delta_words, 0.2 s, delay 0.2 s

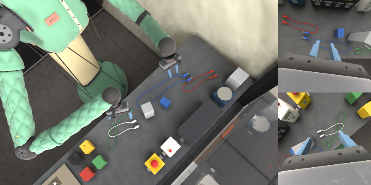R -197 1101 213, 7 94 -33, -98 0 -20, 90. L 89 1096 466, 19 94 -28, -84 0 -55, 33. Base. Camera 1336, -9 95 31, 100 9 0

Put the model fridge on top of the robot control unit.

R left 1 up 1 away 1 tipaway 0 L away 1 B535521592
